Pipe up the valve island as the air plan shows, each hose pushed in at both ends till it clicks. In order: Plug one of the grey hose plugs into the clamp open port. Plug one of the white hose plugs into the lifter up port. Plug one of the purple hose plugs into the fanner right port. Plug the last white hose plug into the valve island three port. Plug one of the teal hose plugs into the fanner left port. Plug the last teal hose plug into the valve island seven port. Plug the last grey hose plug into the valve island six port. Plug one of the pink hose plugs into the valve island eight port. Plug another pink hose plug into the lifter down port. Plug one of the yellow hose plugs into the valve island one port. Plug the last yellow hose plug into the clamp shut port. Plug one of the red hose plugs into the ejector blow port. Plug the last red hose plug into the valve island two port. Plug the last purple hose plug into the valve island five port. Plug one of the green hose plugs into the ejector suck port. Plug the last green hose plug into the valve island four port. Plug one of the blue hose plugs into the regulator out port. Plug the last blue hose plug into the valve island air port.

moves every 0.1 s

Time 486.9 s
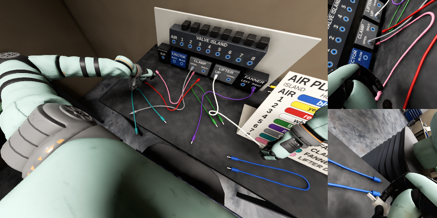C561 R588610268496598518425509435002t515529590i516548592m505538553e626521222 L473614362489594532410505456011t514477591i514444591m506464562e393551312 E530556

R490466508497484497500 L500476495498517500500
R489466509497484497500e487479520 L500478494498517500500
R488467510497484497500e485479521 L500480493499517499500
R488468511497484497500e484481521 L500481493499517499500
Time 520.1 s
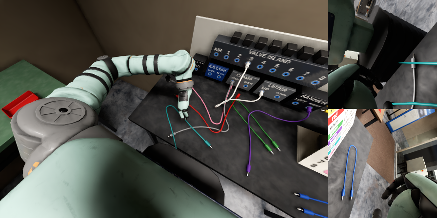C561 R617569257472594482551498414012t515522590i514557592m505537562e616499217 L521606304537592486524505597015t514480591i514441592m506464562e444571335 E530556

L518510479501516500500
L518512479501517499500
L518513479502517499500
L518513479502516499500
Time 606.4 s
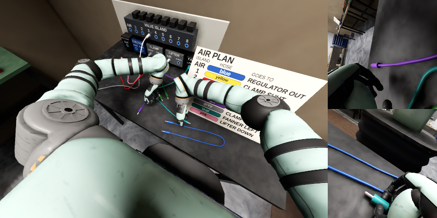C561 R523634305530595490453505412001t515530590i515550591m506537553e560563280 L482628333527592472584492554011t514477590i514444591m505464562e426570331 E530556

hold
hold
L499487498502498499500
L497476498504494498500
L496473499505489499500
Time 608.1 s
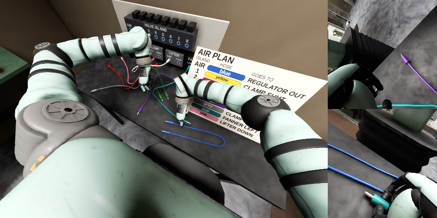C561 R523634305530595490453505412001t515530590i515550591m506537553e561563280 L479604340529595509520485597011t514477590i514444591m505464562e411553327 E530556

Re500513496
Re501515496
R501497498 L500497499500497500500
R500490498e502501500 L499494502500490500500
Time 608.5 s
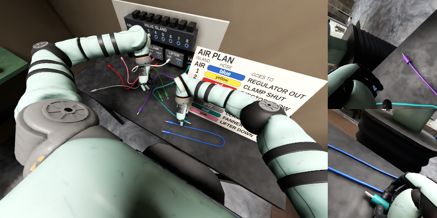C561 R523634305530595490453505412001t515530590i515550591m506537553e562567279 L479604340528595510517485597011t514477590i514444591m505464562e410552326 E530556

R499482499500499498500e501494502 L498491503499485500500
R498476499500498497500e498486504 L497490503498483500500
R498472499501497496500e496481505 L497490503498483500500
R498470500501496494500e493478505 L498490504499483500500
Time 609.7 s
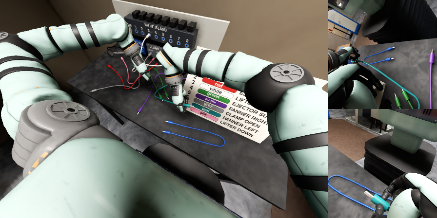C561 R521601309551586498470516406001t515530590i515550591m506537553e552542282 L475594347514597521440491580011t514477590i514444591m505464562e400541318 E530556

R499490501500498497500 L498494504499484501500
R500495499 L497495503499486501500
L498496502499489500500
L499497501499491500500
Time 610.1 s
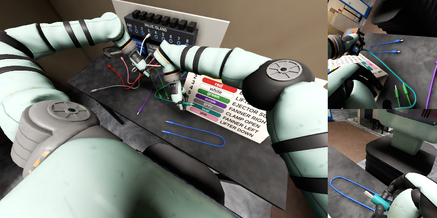C561 R521599310553585499471516406001t515530590i515550591m506537553e550540282 L474593349508597521425492566011t514477590i514444591m505464562e398538315 E530556

L499498500499494500500
hold
hold
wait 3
R501499497
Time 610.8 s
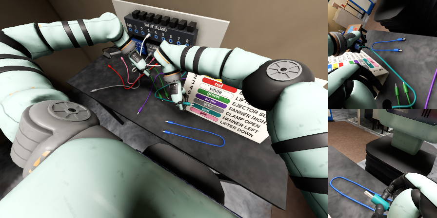C561 R521599310553585499471516406001t515530590i515550591m506537553e550540282 L473593349508598521423493564011t514477590i514444591m505464562e397537314 E530556

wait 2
R501498498
hold
B500501500
R502499497 B500502500
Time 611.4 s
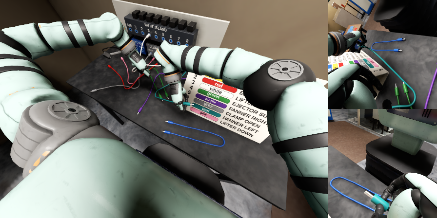C561 R521599310553585499471516406001t515530590i515550591m506537553e550540282 L473593349508598521423492564011t514477590i514444591m505464562e397537315 E530556

R503499497 B500503500
R504498496 B500503500
R504498496 B500504500
R505499496 B500505500
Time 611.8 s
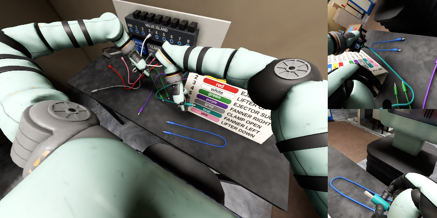C561 R522599309553585499471516406001t515530590i515550591m506537553e553540282 L473593349508598521423493564011t514477590i514444591m505464562e397537315 E530556

R505499495 B500506500
R506498495 B500507500
R506498495 B500507500
R506499494 B500507500
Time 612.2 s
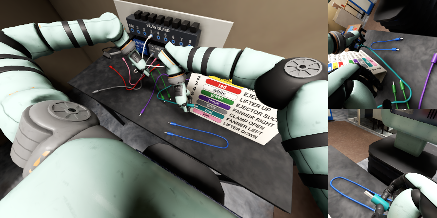C561 R525599307553585499471517406001t515530590i515550591m506537553e556540282 L473593349508598521423493564011t514477590i514444591m505464562e397537314 E530556

R508499494 B500508500
R509498493 B501509500
R509498493 B501510500
R509499494 B500511500
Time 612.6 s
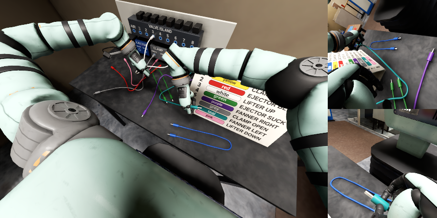C561 R528599305553585499471517406001t515530590i515550591m506537553e561539282 L473593349508598521423492564011t514477590i514444591m505464562e397537315 E530556

R509499493 B500511500
R509498492 B500511501
R511498492 B500512501
R512499491 B500513500
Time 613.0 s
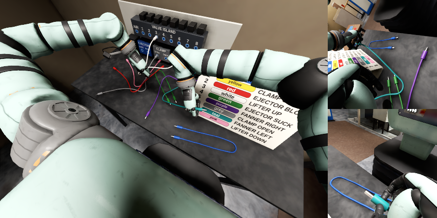C561 R533599303553585499471517406001t515530590i515550591m506537553e567539282 L473593349508598521423493564011t514477590i514444591m505464562e397537315 E530556

R512499492e514504497 B500514500
R512498492 B500514500
R512499491 B501514500
R513499491 B501514500
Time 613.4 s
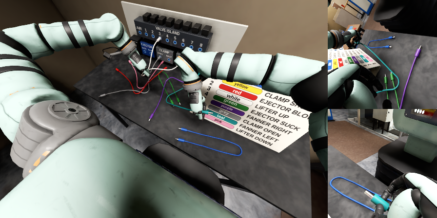C561 R538599300553585499471517406001t515530590i515550591m506537553e575541280 L473593350508598521423493564011t514477590i514444591m505464562e397537315 E530556

R514498491 B500515500
R513498490 B500515500
R512499490 B500515500
R514499491 B500516500
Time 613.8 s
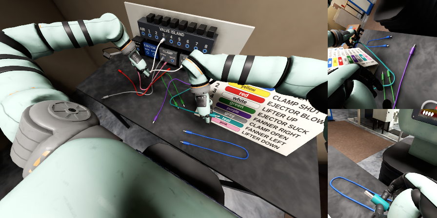C561 R544599296553585499471517406001t515530590i515550591m506537553e581540278 L473593349508598521423493564011t514477590i514444591m505464562e397537315 E530556

R514498491 B500517500
R514499491 B501517501
R514499490 B501516501
R515499490 B500516500
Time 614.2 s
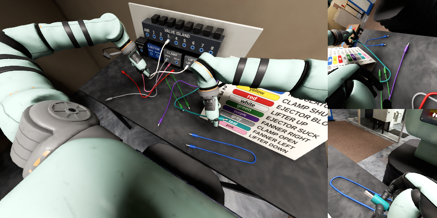C561 R550599292553585499471517406001t515530590i515550591m506537553e588540275 L473593350508598521423493564011t514477590i514444591m505464562e397537315 E530556

R516498489 B500517500
R515498489 B500517500
R513499490 B500517500
R514499490 B501517500
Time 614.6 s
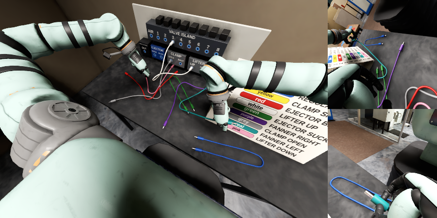C561 R557599289553585499471517406001t515530590i515550591m506537553e594539272 L473593350508598521423493564011t514477590i514444591m505464562e397537315 E530556

R515499491 B501517500
R515499491 B500517500
R515498490 B500517500
R514498489 B500517500
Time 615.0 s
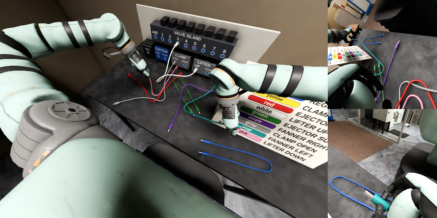C561 R563599285553585499471517406001t515530590i515550591m506537553e600538268 L473593349508598521423493564011t514477590i514444591m505464562e397537314 E530556

R514499489 B500516501
R514499490 B500516501
R514499491 B501516500
R513499491e511501490 B501516500
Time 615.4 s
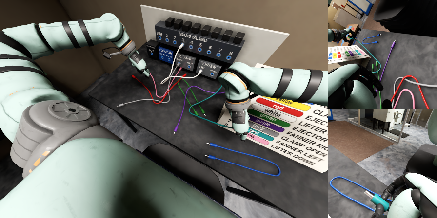C561 R569599281553585499471517406001t515530590i515550591m506537553e606537264 L473593350508598521423493564011t514477590i514444591m505464562e397537315 E530556

R514499491 B500516500
R513498491 B500515500
R512498491 B500514500
R513499491 B500514500
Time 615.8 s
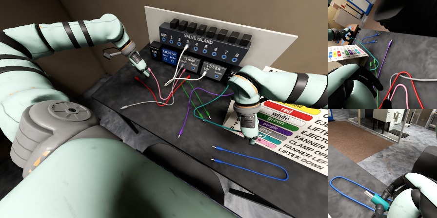C561 R575599278553585499471517406001t515530590i515550591m506537553e611537259 L473593350508598521423493564011t514477590i514444591m505464562e397537315 E530556

R512499491 B500514500
R511499492 B501514500
R511499493 B501513500
R511499493 B500513500
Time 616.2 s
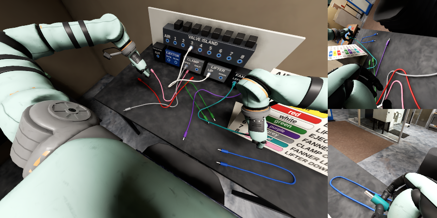C561 R580600275553585499471516406001t515530590i515550591m506537553e614536255 L473593350508598521423493564011t514477590i514444591m505464562e397537315 E530556

R511498492 B500512500
R510498492 B500511500
R510499492 B500511501
R509499493 B500510501
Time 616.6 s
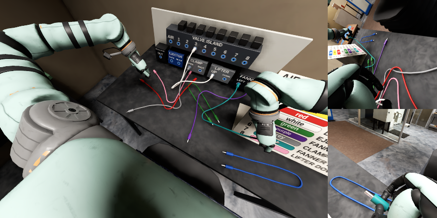C561 R585600272553585499471516406001t515530590i515550591m506537553e617534251 L473593350508598521423492564011t514477590i514444591m505464562e397537315 E530556

R508499495 B500509500
R508499495 B500509500
R507498494 B500509500
R506498494 B500508500
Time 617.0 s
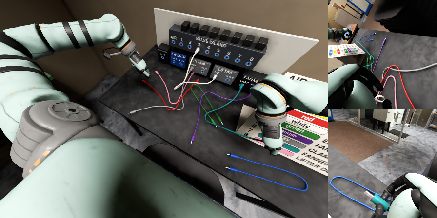C561 R588599270553585499471516406001t515530590i515550591m506537553e618533247 L473593350508598521423493564011t514477590i514444591m505464562e397537315 E530556

R506499495 B500507500
R505499496 B501506500
R505499496 B501505500
R505499496 L501498499 B500504500
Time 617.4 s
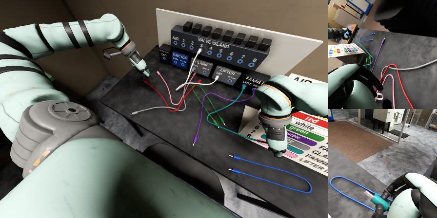C561 R591599269553585499471516406001t515530590i515550591m506537553e620533245 L473593350508598521423493564011t514477590i514444591m505464562e397537315 E530556

R504499496 B500504500
B500503500
R501499498 B500502500
R502499498
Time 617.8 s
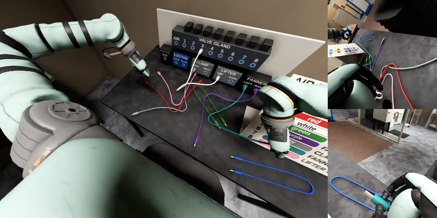C561 R592600268553585499471516406001t515530590i515550591m506537553e620532244 L473593350508598521423493564011t514477590i514444591m505464562e397537315 E530556

hold
hold
hold
hold
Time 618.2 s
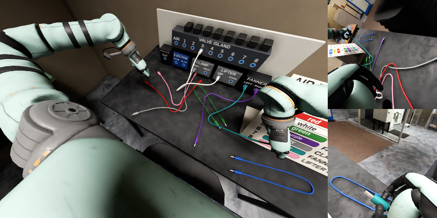C561 R592600268553585498471516406001t515530590i515550591m506537553e620532244 L473593350508598521423492564011t514477590i514444591m505464562e397537315 E530556

R499498499
R496492503501498499500
R493485507502495497500
R489479511503492496500
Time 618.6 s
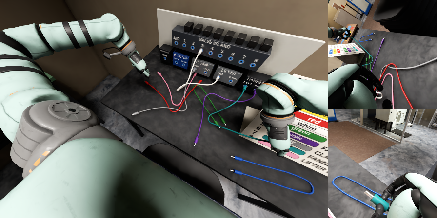C561 R591597269554584501473518405001t515530590i515550591m506537553e619530246 L473593350508598521423492564011t514477590i514444591m505464562e397537315 E530556

R487474515504491495500
R486473518505490494500
R486474519505489494500
R486476520505488494500
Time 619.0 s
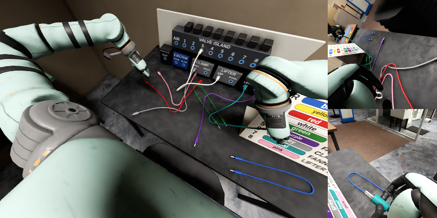C561 R585586278560579514490525404001t515530590i515550591m506537553e611520253 L473593350508598521423492564011t514477590i514444591m505464562e397537315 E530556

R486479521506488493500
R487483523506487494500
R488488524506486496500
R490492525507484499500
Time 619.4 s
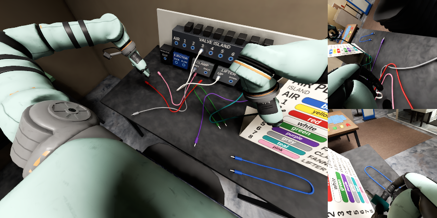C561 R578578290562571535514534407000t515530590i516550591m506537553e601512259 L473593350508598521423492564011t514477590i514444591m505464562e397537315 E530556

R491494525507483502500
R492495524507484503500
R493496524507484504500
R494496525507484504500
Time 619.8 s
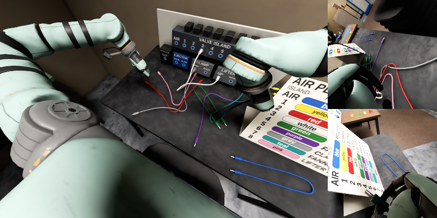C561 R574576303547568556534544417000t515530590i516550591m506537553e599511260 L473593350508598521423492564011t514477590i514444591m505464562e397537315 E530556

R495496526507483503500
R497497526507483503500
R499499526507484504500
R503500526505484504500
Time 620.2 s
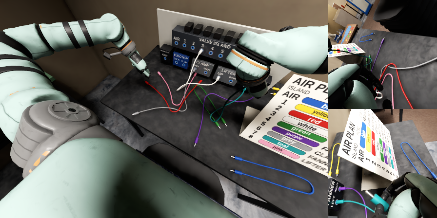C561 R571575316528564572551553433000t515530590i516550591m506537553e600512260 L473593350508598521423493564011t514477590i514444591m505464562e397537315 E530556

R505502526502483505500
R507506527498483505500
R509511528496484505500
R511514528495484505500e509522502
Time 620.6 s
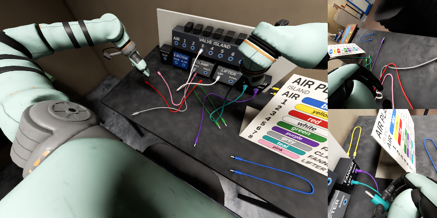C561 R572578330505567574562556446000t515530590i516550591m506537553e604518259 L473593350508598521423492564011t514477590i514444591m505464562e397537315 E530556

R511516527495484505500
R511517525494485506500
R512518522493486506500
R511516519493488506500
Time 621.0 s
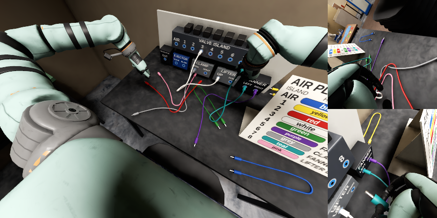C561 R576586341486573567569556454000t515530590i516550591m506537553e605527262 L473594350508598521423492564011t514477590i514444591m505464562e397538315 E530556

R508514515493491506500
R506510510494494505500
R505507505495495504500
R503503502
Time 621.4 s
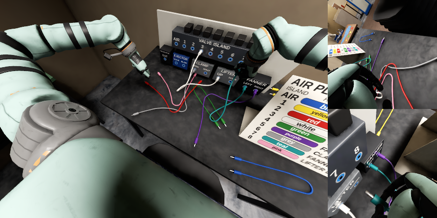C561 R578592347471578555570557457000t515530589i516550591m506537553e603532265 L473594350508598521423492564011t514477590i514444591m505464562e397538315 E530556

hold
hold
R503499501499500500500
R505499505498499501500
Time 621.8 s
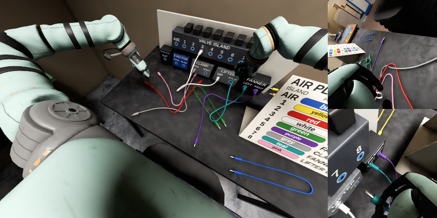C561 R579593348470579554570556457000t515530589i516550591m506537553e602532266 L473594350508598521423492564011t514477590i514444591m505464562e397538315 E530556

R506499509498498501500
R507499511498498501500
R508499512497497502500
R508499511497497502500
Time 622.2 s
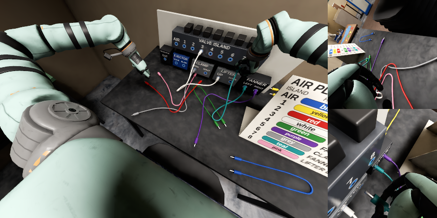C561 R582593353466580549571556457000t515530589i516550591m506537553e598534269 L473594350508598521423492564011t514477590i514444591m505464562e397538315 E530556

R506498507
R504498504499499500500
hold
R501498499
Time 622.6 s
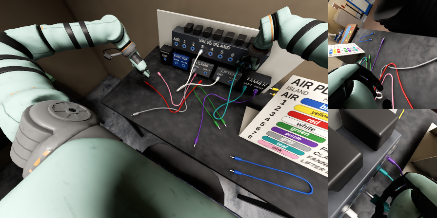C561 R583593356464581546571556457000t515530589i516550591m506537553e594535271 L473594350508598521423492564011t514477590i514444591m505464562e397538315 E530556

hold
hold
hold
hold
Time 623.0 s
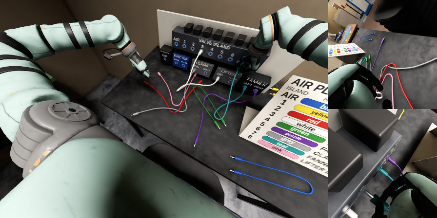C561 R583593356464581546571556457000t515531589i516550591m506537553e594535271 L473594350508598521423493564011t514477590i514444591m505464562e397538315 E530556

hold
hold
hold
hold
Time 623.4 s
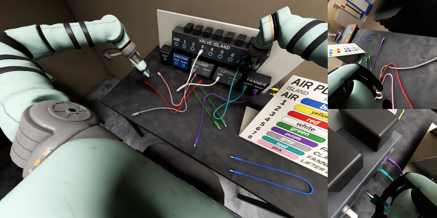C561 R583593356464581546571556457000t515531589i515550592m506537553e594535271 L473594350508598521423493564011t514477590i514444591m505464562e397538315 E530556

hold
Rt502514492i503484490m500501499
hold
hold
